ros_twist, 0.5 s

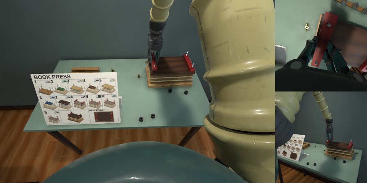R 773 -290 181, 0 0 -100, -19 -98 0, 29. Head -14 52. Camera 124 -19 722, 60 -15 -78, -25 -97 0

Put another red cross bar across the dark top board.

twist: {linear: {x: -0.003, y: 0.000, z: -0.017}, angular: {x: 0.00, y: 0.00, z: 0.00}}
gripper: {position: 0.000}
head: {pan: 0.00, tilt: 0.00}
